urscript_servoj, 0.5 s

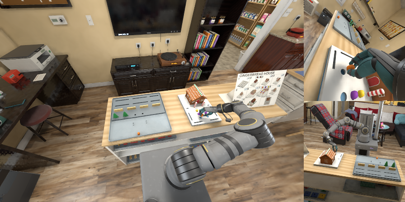R joints 85 63 39 72 10 76 -122, 368 -309 898, 14 18 -97, 49 84 22, 10, tips 12 27 104, 20 50 105, 5 49 105. Torso joints 585. Base. Camera 16 144 1554, 64 -11 -76, -17 -98 0
servoj([1.4763, 1.1064, 0.6725, 1.2591, 0.1810, 1.3240, -2.1338])
rq_move(222)
set_thumb([0.012, 0.027, 0.104])
set_index([0.020, 0.050, 0.105])
set_middle([0.005, 0.049, 0.105])
set_torso([0.585])
set_base([0.000, 0.000, 0.0000])

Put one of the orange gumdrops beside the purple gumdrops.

servoj([1.4470, 1.1595, 0.6471, 1.2165, 0.1592, 1.3257, -2.1353])
rq_move(255)
set_thumb([0.012, 0.036, 0.102])
set_index([0.020, 0.047, 0.104])
set_middle([0.005, 0.044, 0.103])
set_base([0.000, 0.000, -0.0001])
